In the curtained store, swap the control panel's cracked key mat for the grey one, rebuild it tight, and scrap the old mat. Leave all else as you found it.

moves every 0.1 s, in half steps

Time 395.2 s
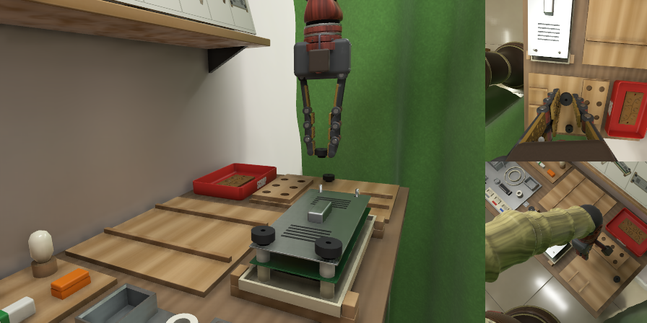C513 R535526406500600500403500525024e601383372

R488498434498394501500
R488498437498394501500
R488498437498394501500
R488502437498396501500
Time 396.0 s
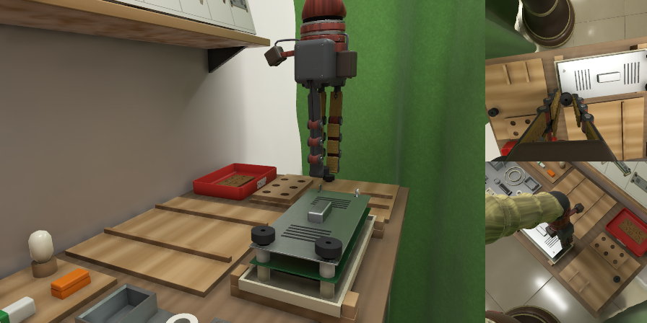C513 R530530383500600500448500414024e598383362

hold
R502496499
R502496499
hold
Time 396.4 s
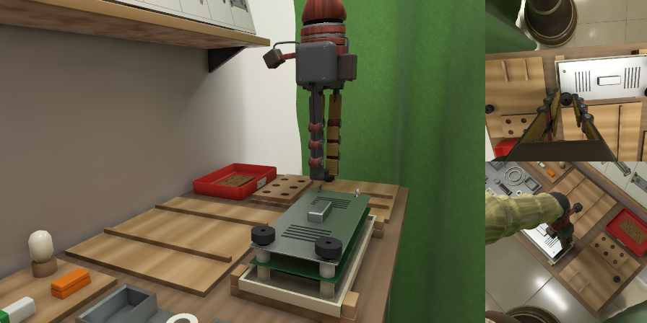C513 R530530383500600500451500413024e597383362

R503500498
R503502498
R503504498
R502504499
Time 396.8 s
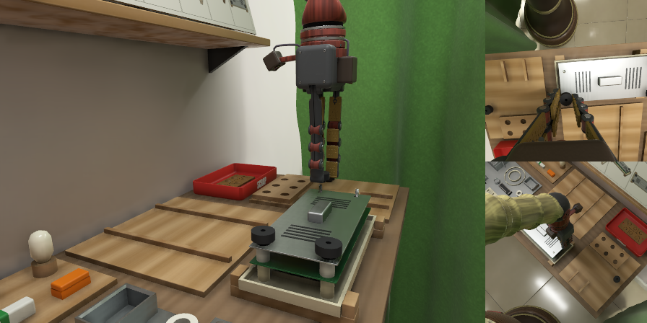C513 R530531383500600500451500413024e597384363

R502504499
R503504498
R503502498
R503502498
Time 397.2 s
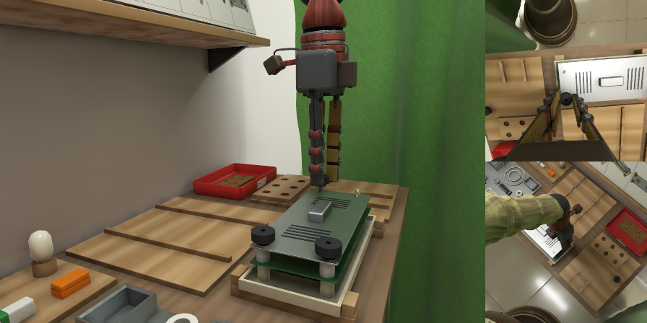C513 R530533383500600500451500413024e596384363

R502502499
R502502499
R502502499
R502502499
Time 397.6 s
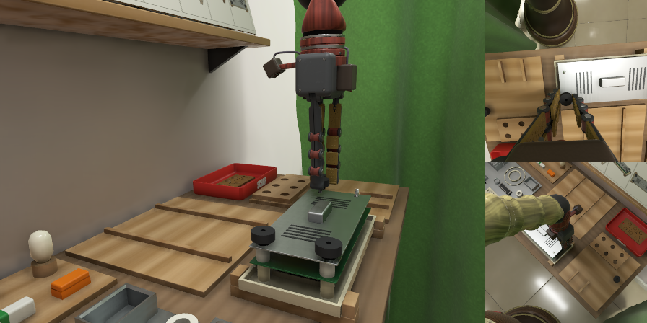C513 R530534383500600500451500413024e595385363

R502504499
R502504499
hold
hold
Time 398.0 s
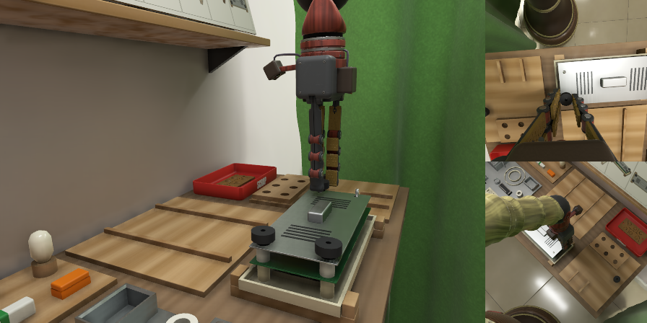C513 R530534383500600500451500413024e595385363

R503500498500550500500
R503500498500600500500
R503500498502624499500
R503500498502626499500
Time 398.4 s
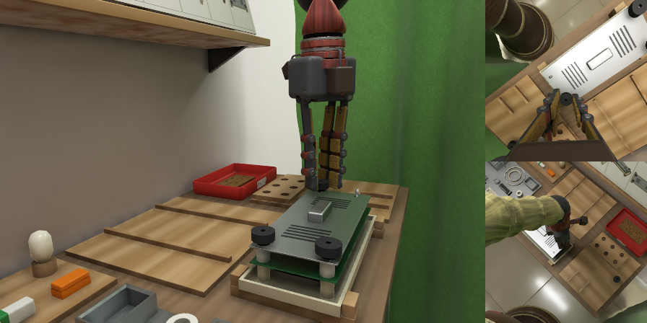C513 R530534383500600500408500461024e595385363

R503500498502628499500
R502500499502628499500
R502500499502628499500
R502500499500628500500
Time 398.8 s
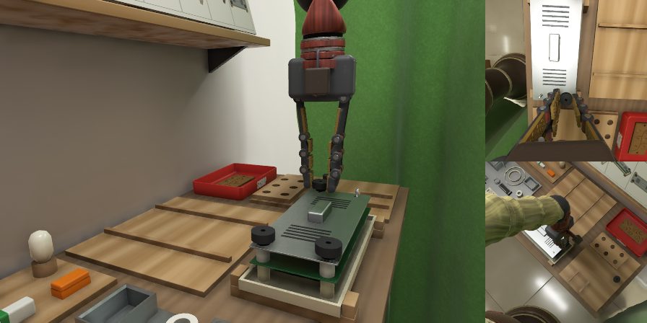C513 R530535383500600500412500547024e595386363

R502500499500628500500
R502500499502628499500
R502500499502628499500
R502500499500628500500
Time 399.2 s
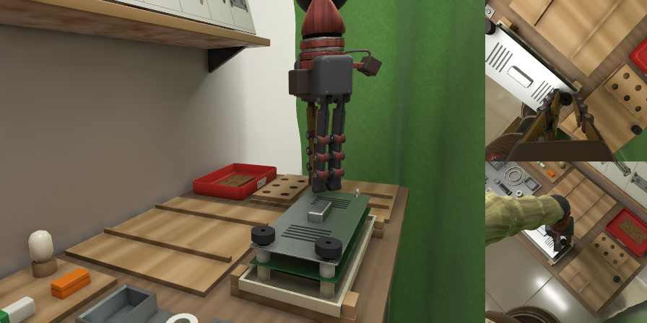C513 R530535383500600500482500598024e595386363

R502500499501628502500
R502500499503628501500
R502500499502628499500
R502500499502628499500
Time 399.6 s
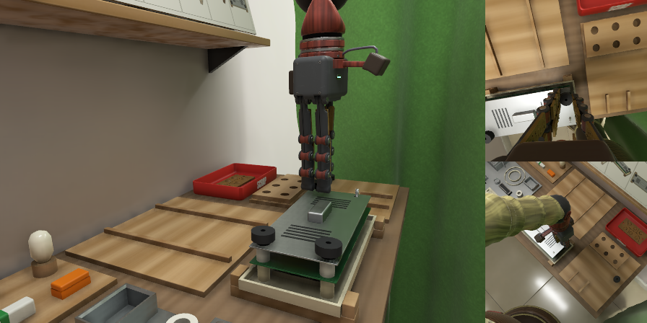C513 R530535383500600500566500575024e595386363

R503500498503630501500
R503500498503624501500
R503500498502594499500
R502500499500564500500
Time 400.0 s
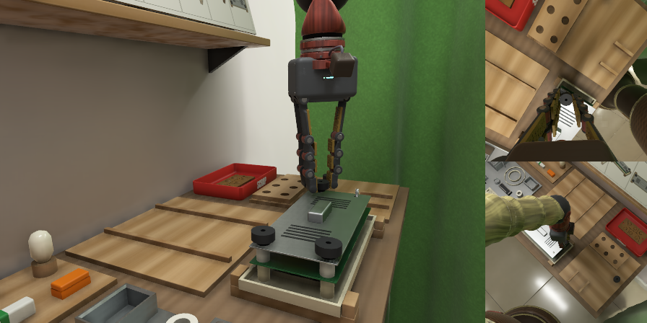C513 R530535383500600500599500510024e595386363

R503500498500548500500
R502500499500544500500
R503500498502542499500
R503500498502548499500
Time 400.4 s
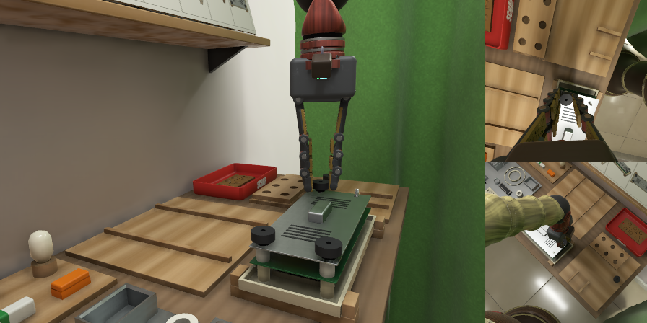C513 R530535383500600500598500479024e595386363

R503500498500576500500
R503500498500606500500
R503500498502624499500
R503500498502628499500
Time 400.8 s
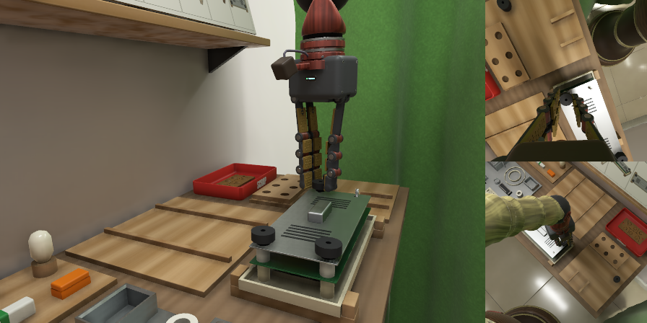C513 R530535383500600500558500419024e595386363

R503498498502628499500
R503498498500620500500
R503498498500578500500
R503498498502532499500
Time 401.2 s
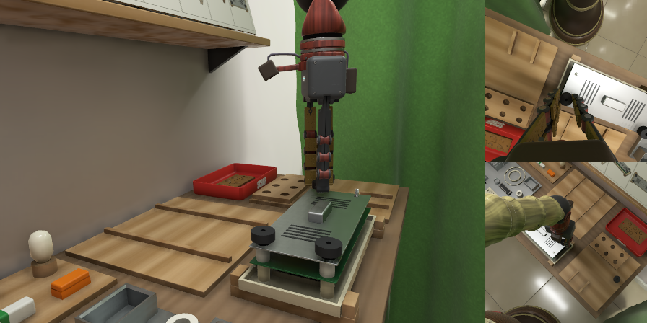C513 R530535383500600500494500400024e595386363

hold
hold
R503498498500498500515
R503498498500496500509
R503498498500486500500
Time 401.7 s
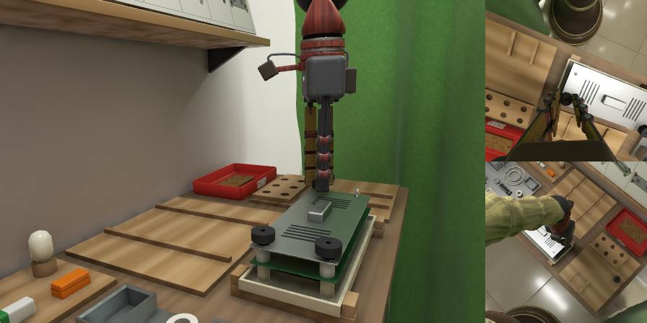C513 R530535383500600500494500400024e595386363

R503498498500472500500
R502498499500434500500
R500498500500398500500
R500496500500378500500
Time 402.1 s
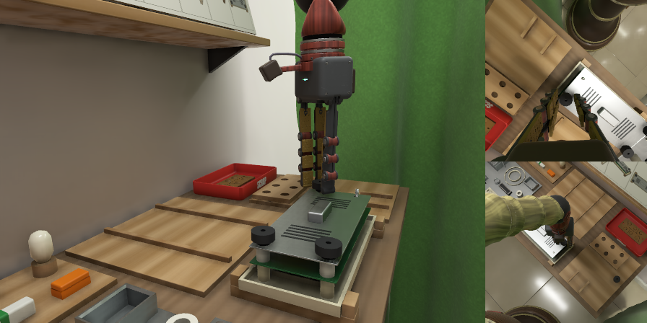C513 R530535383500600500537500407033e595386363

R502496499498374501500
R502496499498372501500
R502496499498374501500
R502496499500374500500
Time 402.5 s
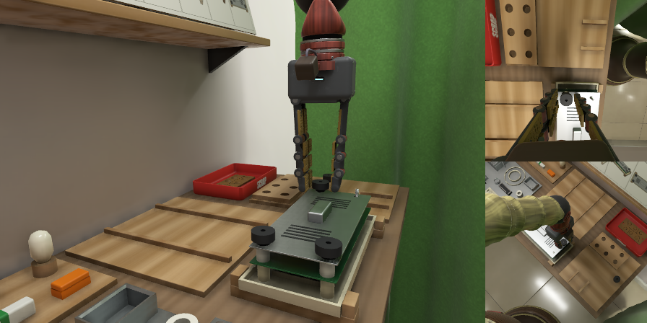C513 R530535383500600500596500471033e595386363

R502496499500374500500
R502498499500372500500
R502498499498372501500
R502498499499374498500
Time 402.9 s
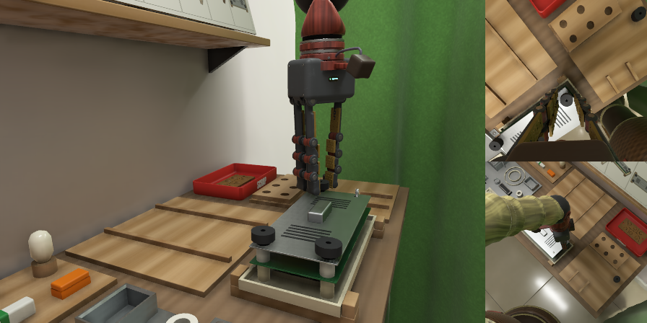C513 R529535383500600500582500557033e595386363

R504496500500374500500
R502496499500374500500
R502496499498374501500
R502496499500374500500
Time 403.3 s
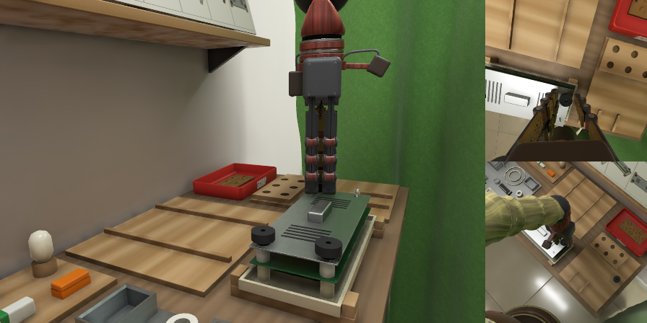C513 R529535383500600500507500600033e594386363

R503496498500374500500
R503496498500372500500
R502498499498372501500
R502498499498374501500
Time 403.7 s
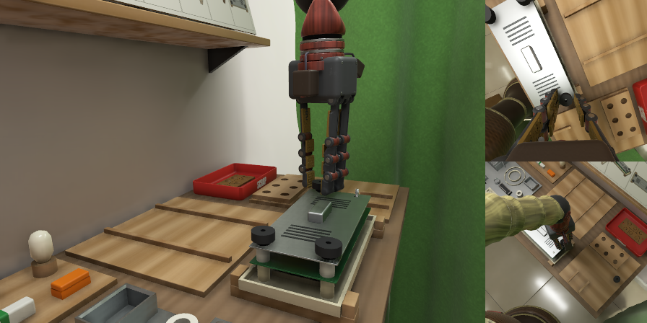C513 R529535383500600500426500567033e595386363

R502496499500374500500
R503496498500374500500
R503496498500374500500
R503496498500374500500
